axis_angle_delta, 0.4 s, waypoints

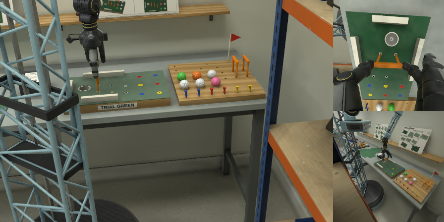R 358 119 111, 1 0 -100, 78 63 1, 72, tips 0 -50 176, 30 102 174, 0 46 178, -30 94 177. Base. Camera -860 -1033 832, 73 48 -50, 53 -85 -3

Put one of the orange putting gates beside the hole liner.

position: 0.0 0.0 -1.0; rotation: 0.34 0.93 0.16 0.7; gripper: 5.8; thumb: 0.0 1.6 -0.2; index: 0.0 0.6 -0.4; middle: 0.0 -2.3 -0.4; ring: 0.0 0.0 0.0
base: 0.1 0.0 0.0
